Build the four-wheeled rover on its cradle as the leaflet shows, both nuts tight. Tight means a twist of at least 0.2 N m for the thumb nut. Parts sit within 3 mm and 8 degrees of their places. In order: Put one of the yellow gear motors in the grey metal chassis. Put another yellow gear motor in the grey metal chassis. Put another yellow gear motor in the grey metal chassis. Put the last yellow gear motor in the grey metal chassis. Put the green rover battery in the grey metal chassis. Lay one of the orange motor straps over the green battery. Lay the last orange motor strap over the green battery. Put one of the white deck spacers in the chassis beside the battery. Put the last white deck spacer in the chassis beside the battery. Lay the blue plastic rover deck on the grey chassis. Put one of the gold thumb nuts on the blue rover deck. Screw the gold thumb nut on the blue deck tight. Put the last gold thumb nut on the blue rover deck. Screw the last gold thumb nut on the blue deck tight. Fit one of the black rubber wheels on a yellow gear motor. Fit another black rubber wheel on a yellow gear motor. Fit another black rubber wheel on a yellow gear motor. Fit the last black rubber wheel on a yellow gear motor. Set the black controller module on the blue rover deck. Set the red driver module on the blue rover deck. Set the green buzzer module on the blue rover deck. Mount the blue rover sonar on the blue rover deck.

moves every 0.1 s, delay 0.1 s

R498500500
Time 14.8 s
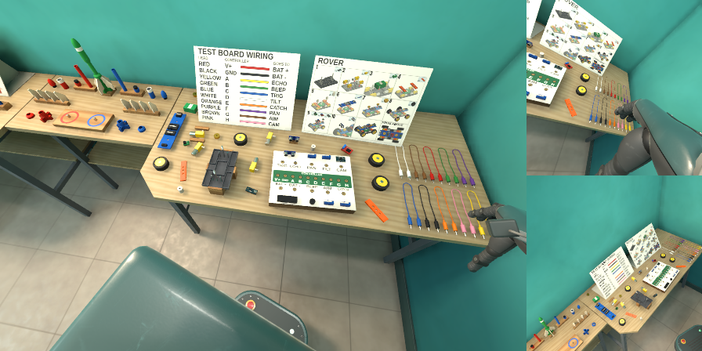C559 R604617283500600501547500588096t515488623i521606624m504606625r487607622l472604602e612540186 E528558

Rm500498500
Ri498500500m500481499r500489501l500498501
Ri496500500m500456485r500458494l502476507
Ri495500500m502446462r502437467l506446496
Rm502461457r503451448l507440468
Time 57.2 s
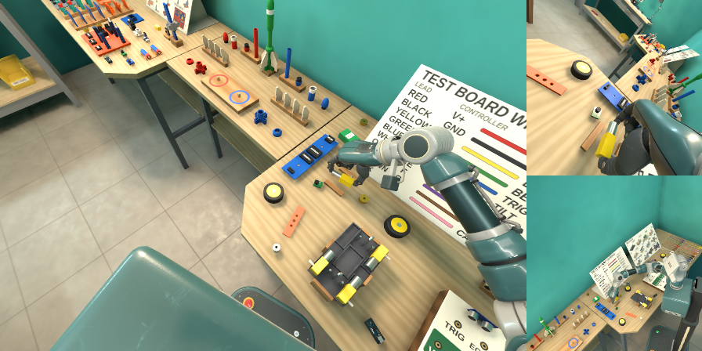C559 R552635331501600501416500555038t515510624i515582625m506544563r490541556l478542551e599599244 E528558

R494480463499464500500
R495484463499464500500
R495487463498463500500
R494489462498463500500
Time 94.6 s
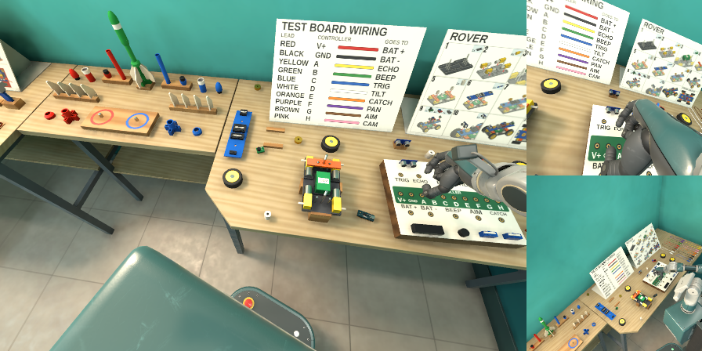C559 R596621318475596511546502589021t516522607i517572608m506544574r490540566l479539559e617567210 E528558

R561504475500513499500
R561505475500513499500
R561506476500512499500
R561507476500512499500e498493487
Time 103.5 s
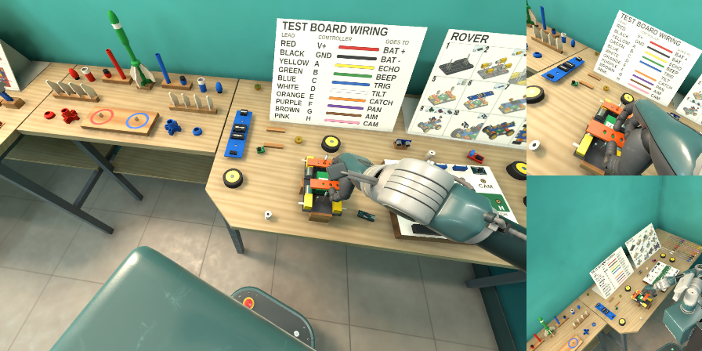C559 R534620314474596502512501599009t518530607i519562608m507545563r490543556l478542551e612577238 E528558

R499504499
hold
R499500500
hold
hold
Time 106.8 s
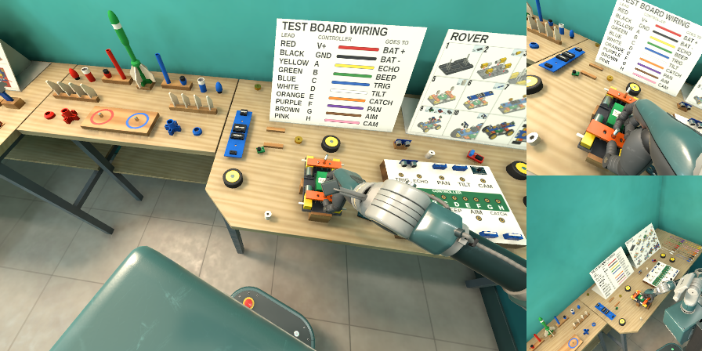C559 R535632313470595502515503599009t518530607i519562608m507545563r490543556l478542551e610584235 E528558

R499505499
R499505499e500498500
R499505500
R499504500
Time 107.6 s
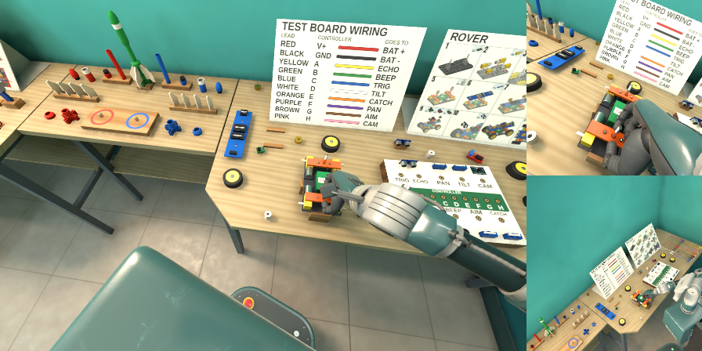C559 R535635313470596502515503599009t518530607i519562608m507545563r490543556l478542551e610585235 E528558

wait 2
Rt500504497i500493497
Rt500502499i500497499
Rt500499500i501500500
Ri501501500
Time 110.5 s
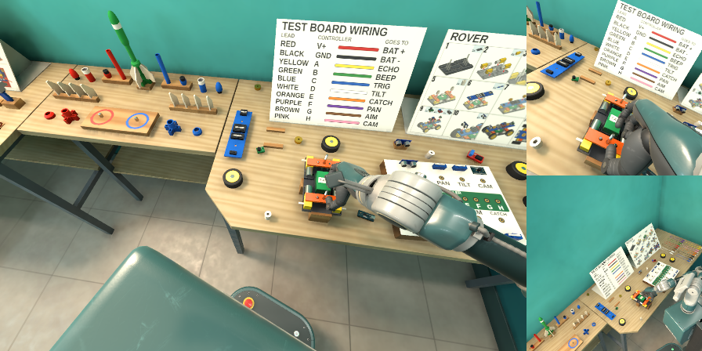C559 R535626313470596502515503599017t517524607i517570609m507543574r490540566l479539560e611581236 E528558

Rt501470514i499530511
Rt499474506i500519504
Rt497486500i501510499
Rt497494498
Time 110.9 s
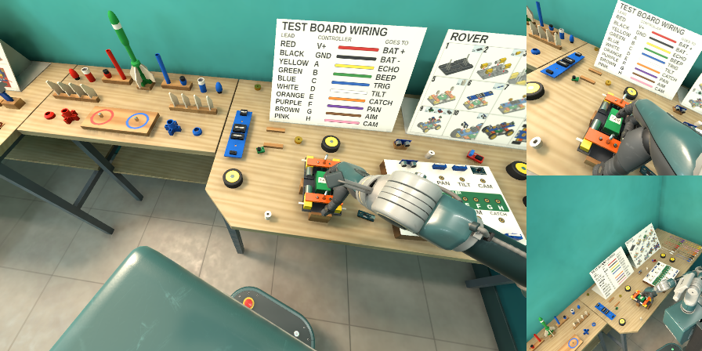C559 R535626313470596502515503599064t518494625i515602625m507543574r490540566l479539560e611581236 E528558

hold
R498499500t499503501i500499501
R490497500499495499500t500509501i500493501
R478494501498488499500t500514501i500489501
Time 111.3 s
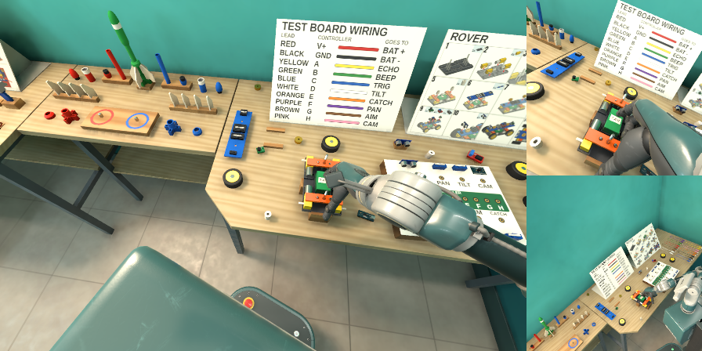C559 R535625313470596502515503599070t515489623i515604624m507543574r490540566l479539560e611581236 E528558

R462494501497481497500t500511500i499486501e490494534
R447495500497476495500t500510500i500488500e481493549
R439499498499480491500t500512500i500489500
R439504495503488487500t500512500i500490500
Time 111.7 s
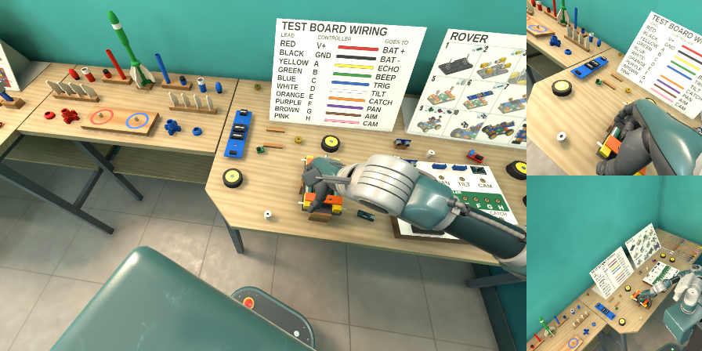C559 R520623313476597491490507599046t515504625i515588626m507543574r490540566l479539560e606579250 E528558

R451515489506498485500t500510500i500488500
R467528484508506485500t500509500i500490500
R483527487507507490500t500507500i500494500
R493517493504503496500t500502500
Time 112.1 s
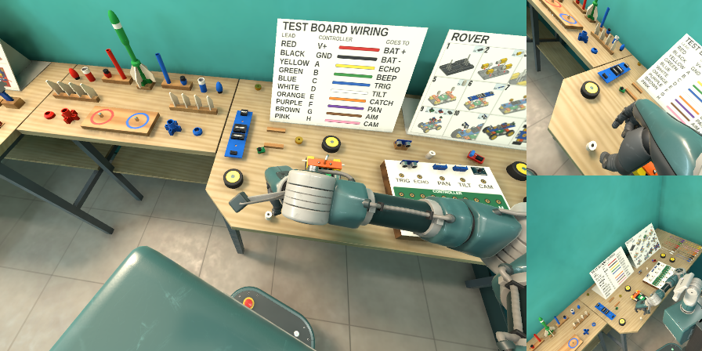C559 R501630309497600497485503599026t515518625i515574626m507543574r490540566l479539560e589585271 E528558

R499508498i500498500
Rt500501500i500499500
hold
hold
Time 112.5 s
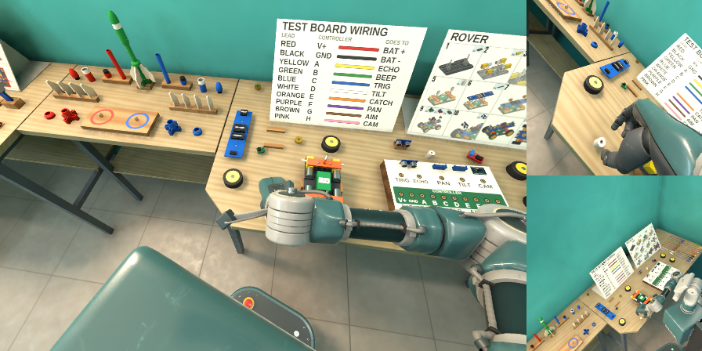C559 R500635307500600500487500599021t515521625i515571626m507543574r490540566l479539560e586589271 E528558

R499507500e500499500
R499514500
R500519500
R500521499500501500500
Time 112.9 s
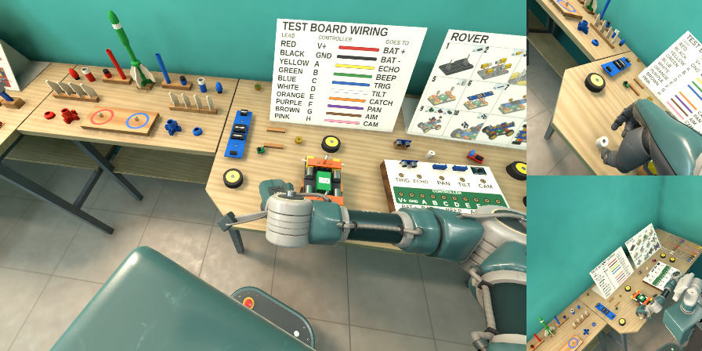C559 R500639307500600500488500599020t515522625i515571626m507543574r490540566l479539560e586589271 E528558

R500517499
R499511499
R499505499
R499502500
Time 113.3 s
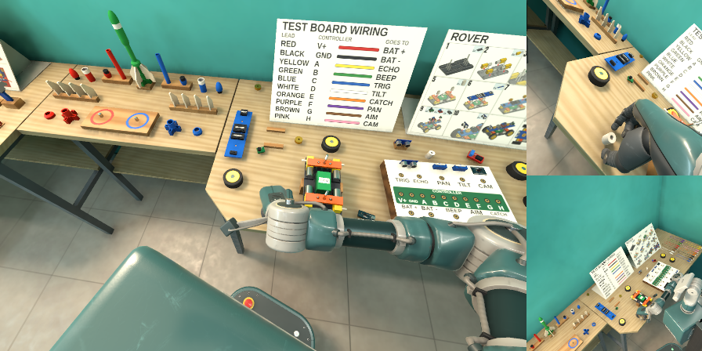C559 R500645307500600500488500599020t515522625i515571626m507543574r490540566l479539560e586593269 E528558

hold
hold
Rt500504500i500496500
Rt500506500i500494500
Rt500506500i500494500
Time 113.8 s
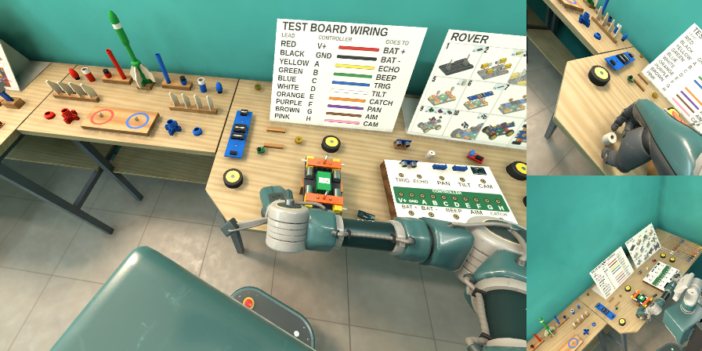C559 R500645307500600500488500599017t515524625i515569626m507543574r490540566l479539560e586594269 E528558

Rt500506500i500494500
Rt500505500i500494500
Rt500505500i501493500
Rt500505500i501493500
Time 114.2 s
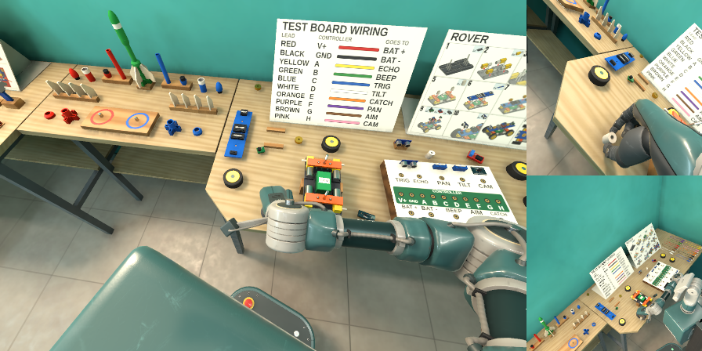C559 R500645307500600500488500599007t515531625i515561626m507543574r490540566l479539560e586594269 E528558

Rt500503499i501496499
Rt500510497i501490496m500500499r500500498l500500499
Rt501516494i502484493m500500497r500500497l501500497
Rt502519493i503483493r500500497
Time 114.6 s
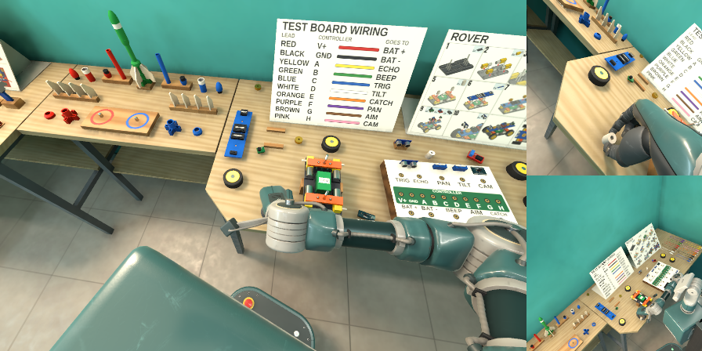C559 R500645307500600500488500599004t515532625i516559626m507543573r490540565l478539559e586594269 E528558

Ri503483494m500500497r500500497l501500497
Rm500500497r500500497
Rm500500497r500500497l500500498
hold
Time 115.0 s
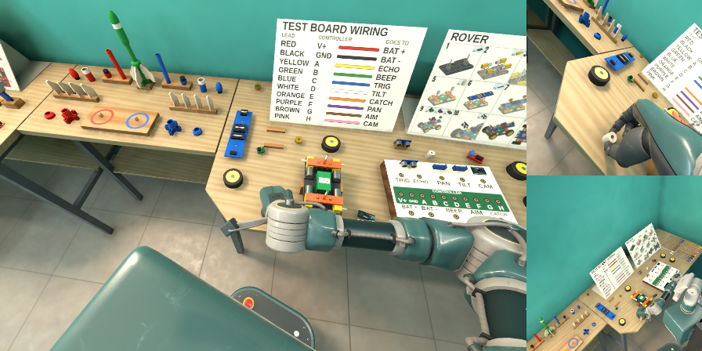C559 R500645307500600500488500599003t515534624i516559626m507544569r490540561l479540555e586594269 E528558

R499499499t502517495i503481493m500500497r500500497l500501498
R499493500
R501484500500498499500m500500497r500501498l500501498
R513470502500490500500e522471497
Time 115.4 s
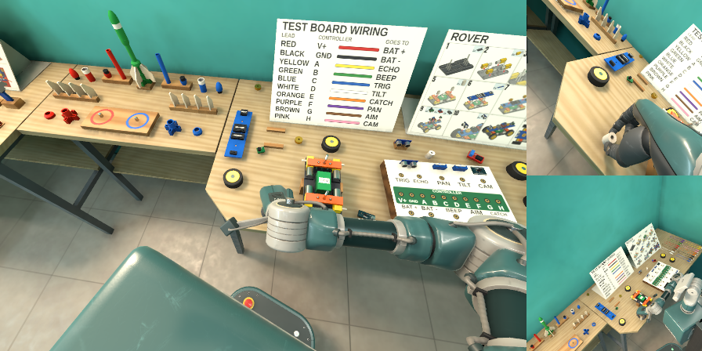C559 R500643307500600500488500599003t515533624i516559626m507544566r490540558l479541553e586593269 E528558

R527460504500480500500t502518494i503482493m500501497r499501499l500501498e541452485
R538457505500473500500e549442471
R542459505500470500500r500501499
R542462506500471501500
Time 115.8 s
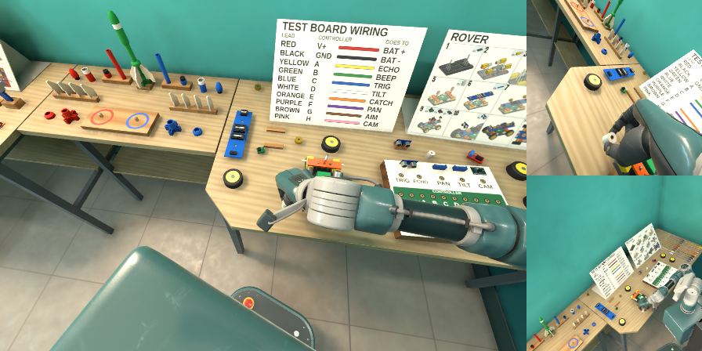C559 R513628309501600500459500591004t515533624i516559626m507545563r490541557l478542551e599576263 E528558

R540466507500472501500e529446461
R538475507500476501500r499502499
R536486507500480501500
R524497505500487501500
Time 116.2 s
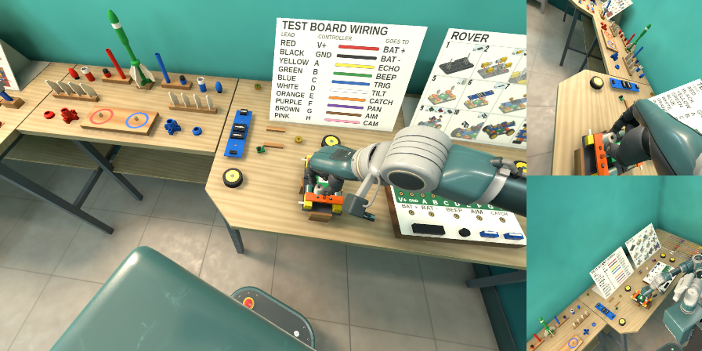C559 R530614312500600501428500569004t515533624i516559626m507545563r490543556l478542551e612554248 E528558

R510504502500494501500
R500505500
hold
hold
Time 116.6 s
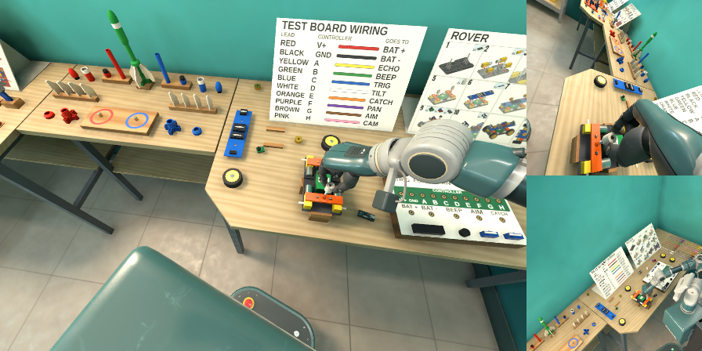C559 R534615313499600501422499562004t515533624i516559626m507545563r489543556l478542551e613554243 E528558

R499501499
hold
R499501500
R500503500501500501500
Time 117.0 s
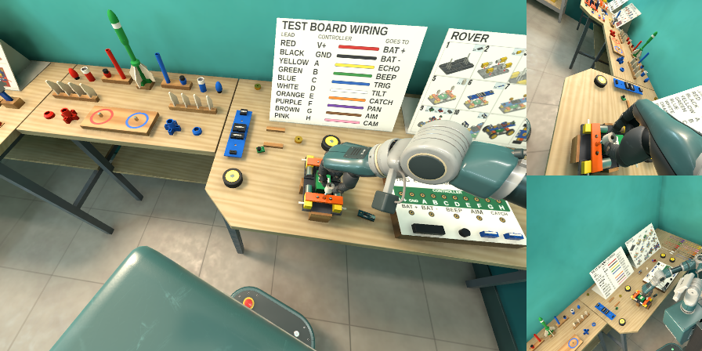C559 R534616313499600501422499562004t515533624i516559626m507545563r489543556l478542551e613554243 E528558

R500505500
R500505500
R499505500
R498506500
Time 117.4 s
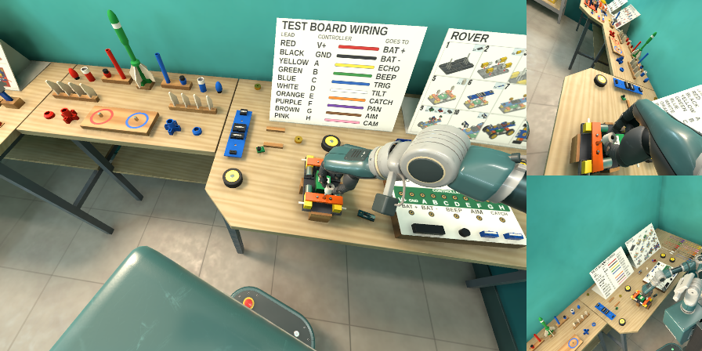C559 R535618313498600502422497562004t515533624i516559626m507545563r489543556l478542551e614556243 E528558

R499507499
R499505500
R499505500
R498506499
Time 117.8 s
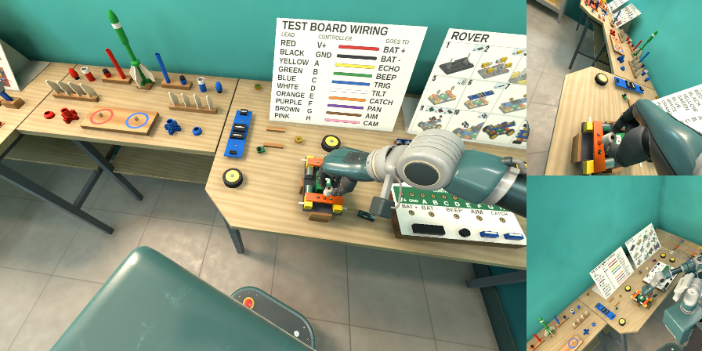C559 R535620313498600502422497562004t515533624i516559626m507545563r489543556l478542551e614557243 E528558

R499506499
R499505500
R499505500e500500500
R499506500e499499502
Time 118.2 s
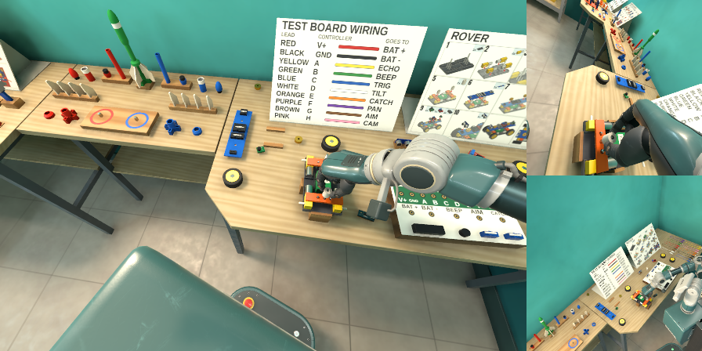C559 R535623313498600502422497562004t515533624i516559626m507545563r489543556l478542551e613558243 E528558

R499506500e500502500
R499506499e500505499
R499504500e500501500
R499506500e500503500
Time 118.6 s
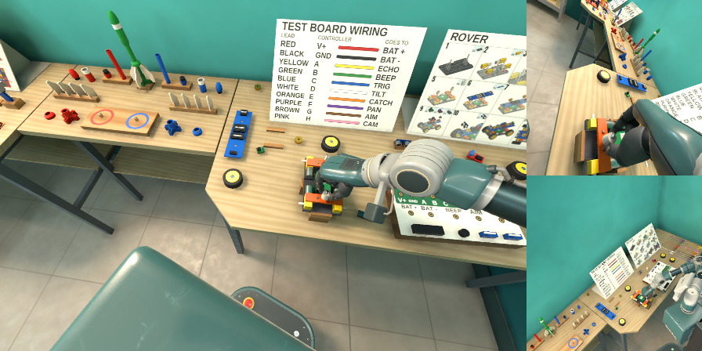C559 R535626313498600502422497562004t515533624i516559626m507545563r489543556l478542551e613559244 E528558

R499505500e500502500
R499505499e501503498
R499503500
hold
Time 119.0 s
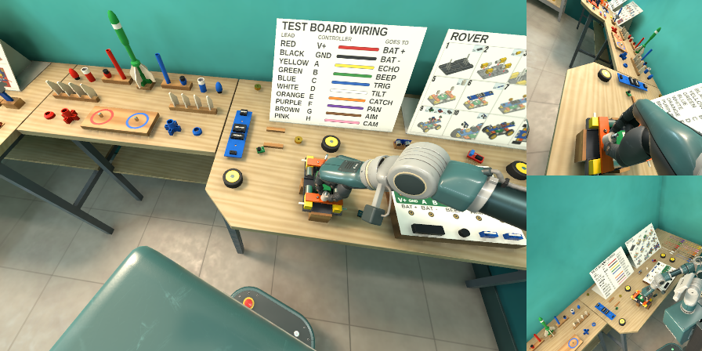C559 R535627313498600502422497562004t516533624i516559626m507545563r489543556l478542551e613560244 E528558

R499500500
hold
hold
R499500499
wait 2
Rt501509497i502491497
Rt500501500i500499500
Rt500499500i500501500
Rt500498500i500501500
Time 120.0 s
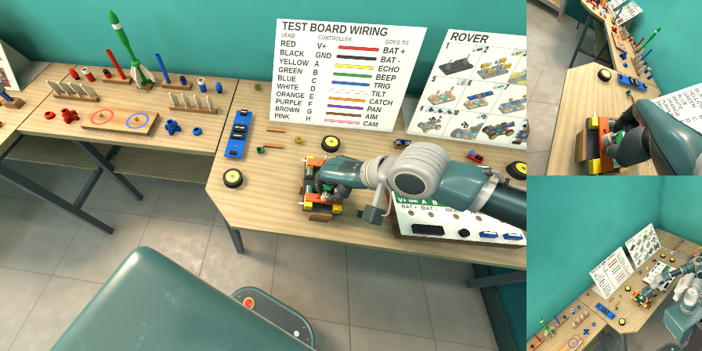C559 R535627313498600502422497562006t516532625i516560626m507545563r489543556l478542551e613560244 E528558

Rt500498500i500501500
Rt500497500i499502500
Rt500493500i499509499m500499504r500498504l500499503
Rt500492500i500510499r500499503
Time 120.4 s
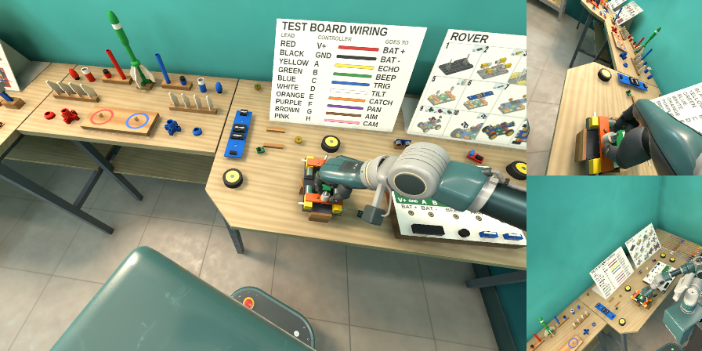C559 R535627313498600502422498562010t516529625i515563626m507545563r490543556l478542551e613560244 E528558

Rm500498505r500498506l501498506
Ri500503500m499500506
Rm499500506r500500504l500500503
Rm500501505r500500502l500500502
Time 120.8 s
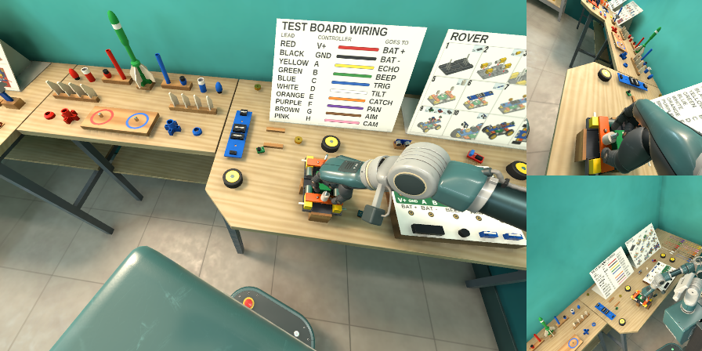C559 R535627313498600502422498562020t516522625i515572625m506543570r490541563l479539557e613560244 E528558

Rm500500502r500500502
Rm500500501r500500502
R498496500m500500501r500500502l501500501
R498490500
R509483504500505500500
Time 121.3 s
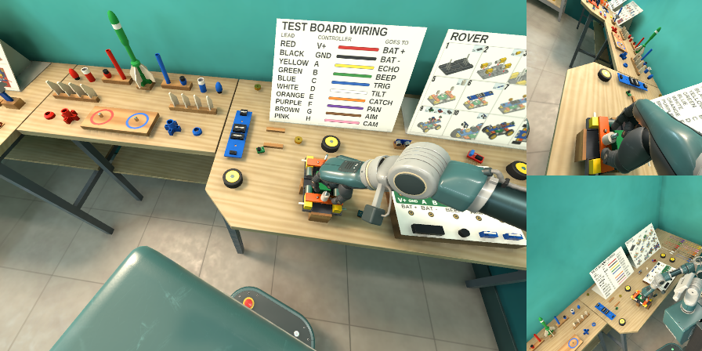C559 R535627313498600502422497562021t516522625i515572625m506543574r490541565l478539559e613560244 E528558

R527479513500515499500
R543482521500525499500
R553491526500531500500
R556499527500535500500e504497486
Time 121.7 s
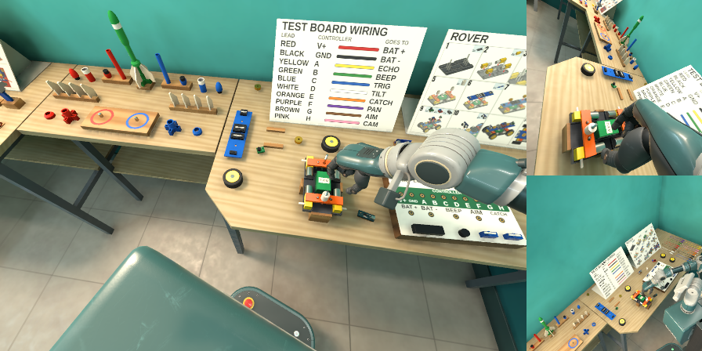C559 R546619319499600502436498577021t516522625i515572625m506543574r490541566l479539559e615556239 E528558

R556502528500537499500
R555503528500538499500
R554505527500539499500
R553506526499540499500
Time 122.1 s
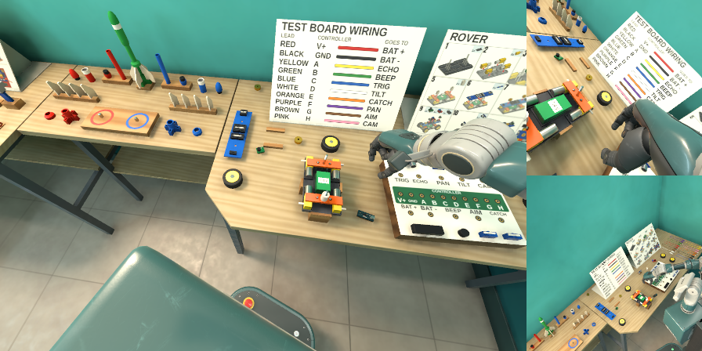C559 R570620331499600502485498599021t516522625i515572625m506543574r490541566l479539559e616557236 E528558

R552506526499540499500e494505519
R552507526500539499500e492503524
R553508527500539498500
R555510527500538499500
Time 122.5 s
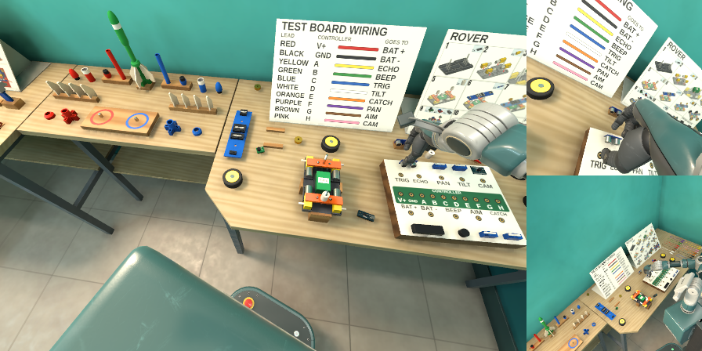C559 R593622342499600501542499591021t516522625i515572625m506543574r490541566l479539559e614559242 E528558

R556512528500537499500
R553514527500534499500
R546517524500529499500e473513542
R537518518500522499500e473511538
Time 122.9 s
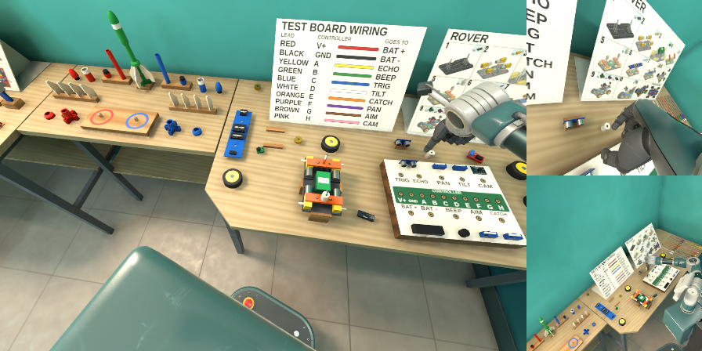C559 R617627354499600500583500556021t516522625i515572625m506543574r490541566l479539559e606563257 E528558

R519516510500512499500
R504511503500504499500
R498505499
R498502499500500499500
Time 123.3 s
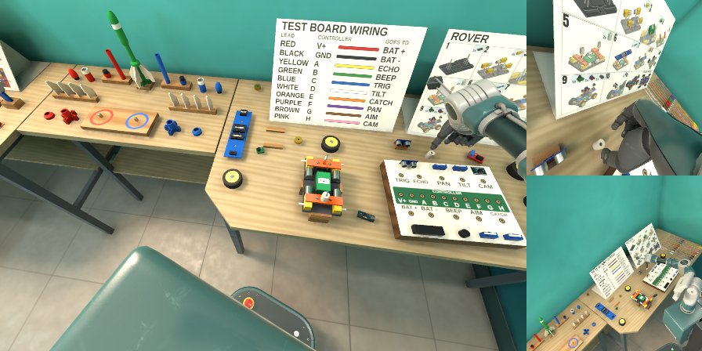C559 R628634359499600500593501538021t516522625i515572625m506543574r490541566l479539559e599567267 E528558

hold
hold
hold
hold
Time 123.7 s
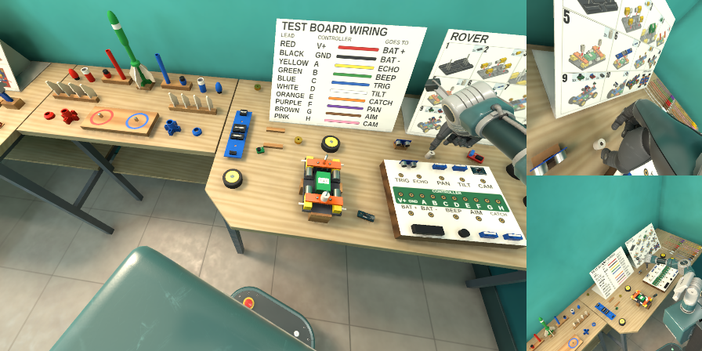C559 R628635359500600500593500538021t516522625i515572625m506543574r490541566l479539559e598567267 E528558

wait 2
R498505498
R497512498
R497519497
R498521498
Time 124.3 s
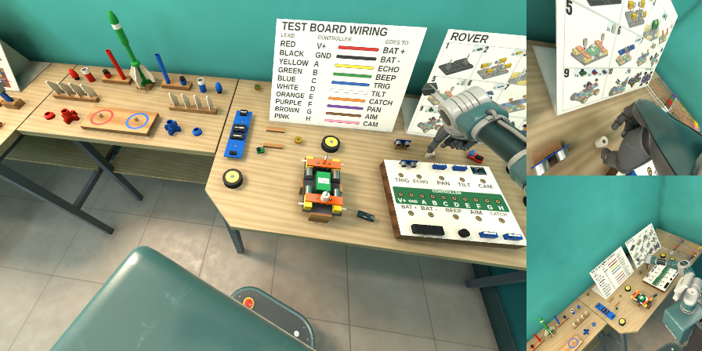C559 R627638358500600500593500538021t516522625i515572625m506543574r490541566l479539559e598568267 E528558

R498517498
R498510499
hold
hold
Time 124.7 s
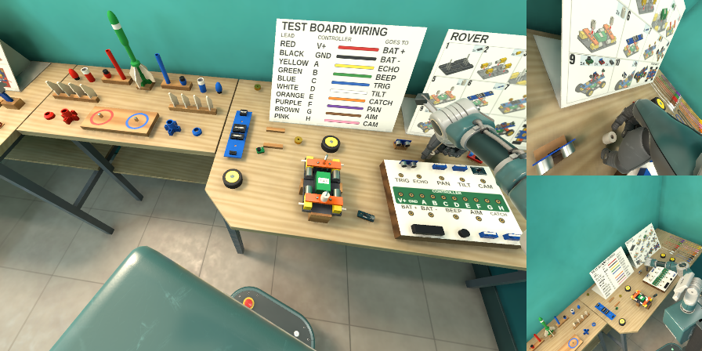C559 R627645358500600500593500538021t516522625i515572625m506543574r490541566l479539559e597572268 E528558

hold
hold
R500499499
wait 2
R499499499
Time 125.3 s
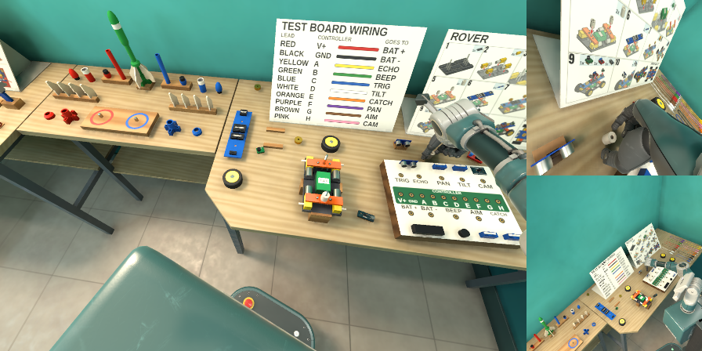C559 R627645358500600500593500538021t516522625i515572625m506543574r490541566l479539559e597573268 E528558

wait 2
Rt500506500i500495500
hold
Rt500505500i500495500
Rt499505500i500495500
Rt499505500i500495500
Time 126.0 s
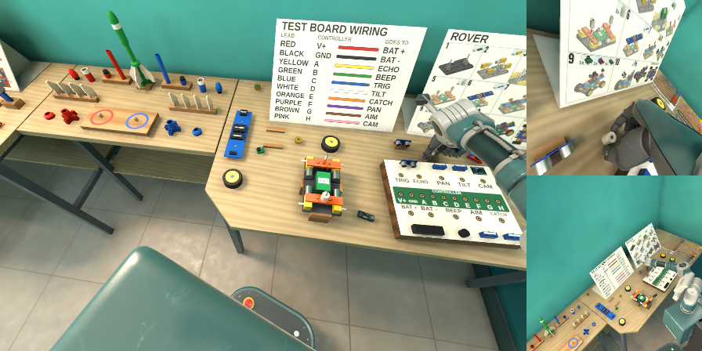C559 R627645358500600500593500538013t516527625i515567625m506543574r490541566l479539559e597573268 E528558

Rt499505500i500495500
Rt500505500i500495500
Rt500505500i500494500
Rt501504499i501496499
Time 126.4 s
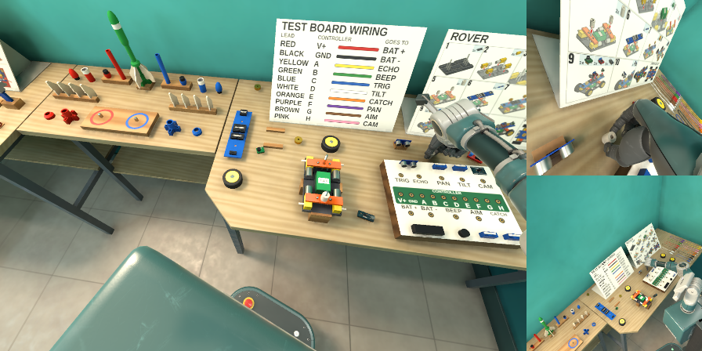C559 R627645358500600500593500538005t515532625i515562626m506543574r490541566l479539559e597573268 E528558

Rt501509497i501491497m500500498r500500498l500500498
Rt502515494i503486494m500500497r500500497
Rt502516494i503485494m500500497r500500497l501500497
Rt501511496i502490496m500500497r500500497
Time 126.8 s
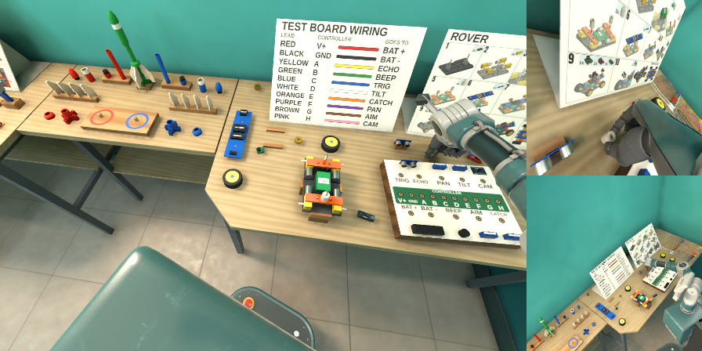C559 R627645358500600500593500538000t515536624i516558625m506544573r490541564l479539558e597573268 E528558

Rt500507498i500494498m500500497r500500497l501501498
Rt499494503i498507503m500500503r500500504l500500503
Rt499497503i499504503
Rt500500502i500501502m500500504
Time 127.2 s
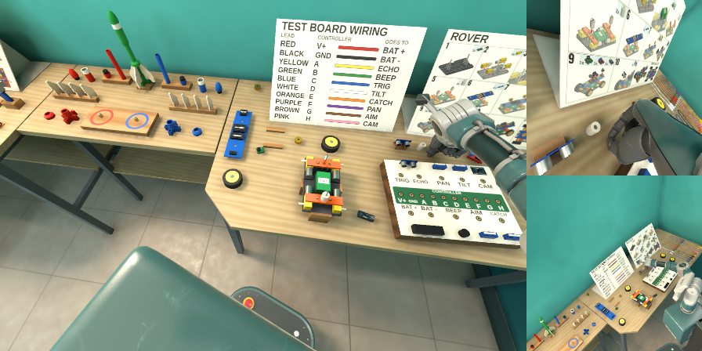C559 R627645358500600500593500538000t515541623i517554624m506543570r490540562l479540556e597573268 E528558

Rt500500501i500500501r500500501
R497492503500496500500t500491500i499507500
R494482508500491500500t500485500i499513500
R491473515500486500500t500485499i499513499
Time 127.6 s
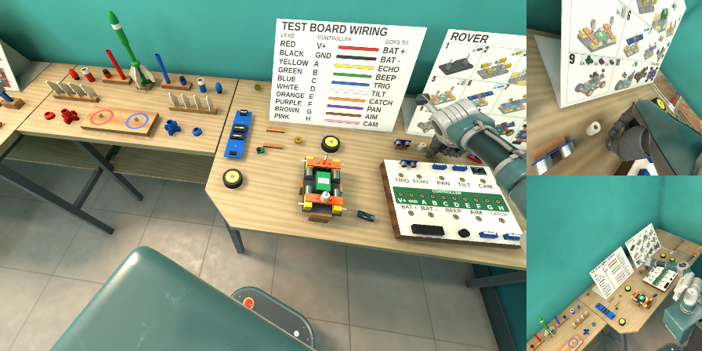C559 R627644358500600500592500540000t515537625i516558626m506543574r490541566l479539559e597572267 E528558

R488471521500481500500
R490480517500484500500
R495495507
R498503500
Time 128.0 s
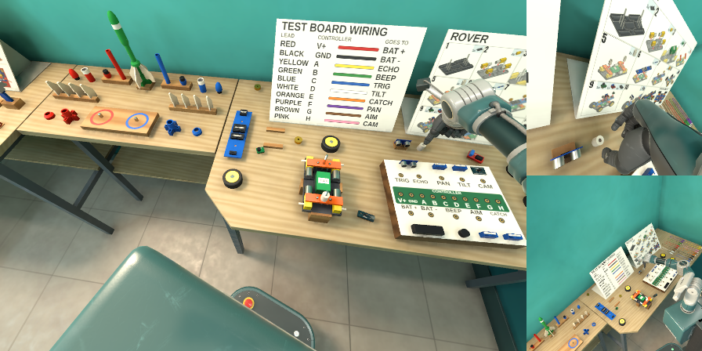C559 R624634366500600500580500559019t515523624i515571625m507544574r490540566l479539559e597568269 E528558

R499502499
hold
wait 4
R498500499
hold
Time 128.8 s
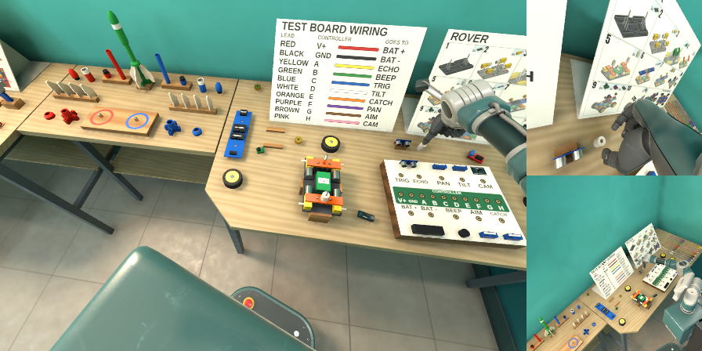C559 R623635366500600500580500560020t515522624i515571625m507544574r490540566l479539559e597569269 E528558

hold
R499506499
R499513499
R499518499
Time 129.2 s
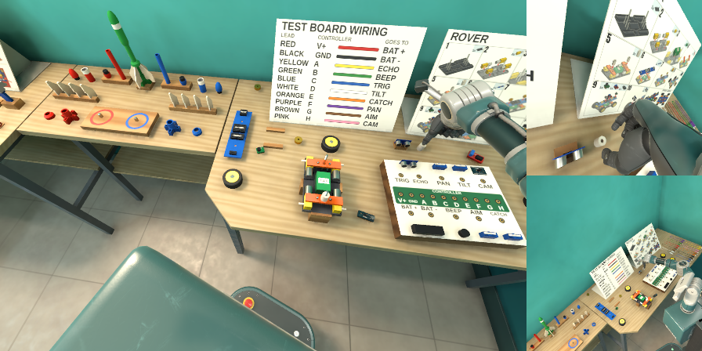C559 R623636366500600500580500560020t515522624i515571625m507544574r490540566l479539559e596569269 E528558

R499519500501500499500
R499516499
R499510499
hold
